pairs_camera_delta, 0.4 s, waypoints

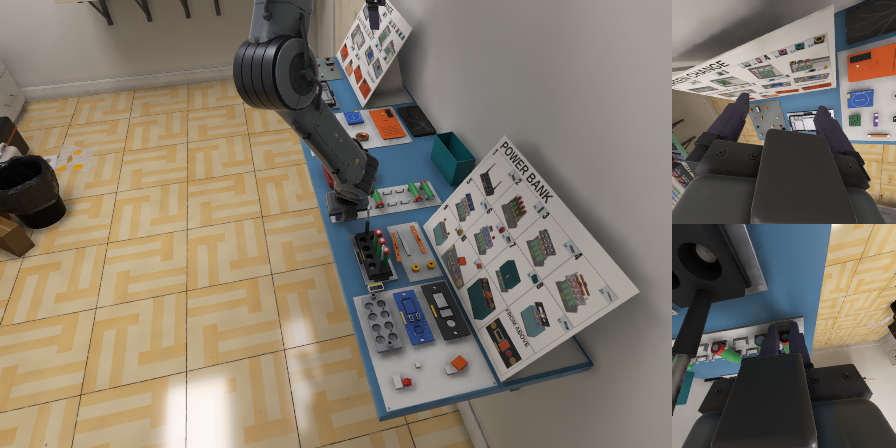R 17 -27 1090, -9 28 95, -98 16 -14, 17. L 133 -666 1317, 14 40 91, -23 90 -36, 94. Base. Camera 1622, 0 -68 -73

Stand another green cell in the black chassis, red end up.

R: position x=+0 y=-5 z=-5 rotation rx=-0.3 ry=+0.0 rz=-0.3 grip=-17
